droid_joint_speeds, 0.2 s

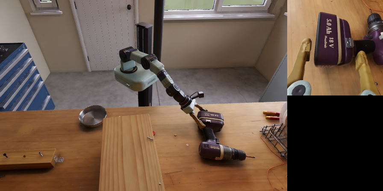R joints -80 70 50 64 27 -82, 67 564 964, -29 74 -61, 93 37 0, 100. Torso joints 770. Camera 719 747 1646, -55 -51 -66, -68 74 -1

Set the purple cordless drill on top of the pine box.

[-0.01, 0.02, -0.04, -0.04, 0.00, 0.05, 0.27, 0.000]
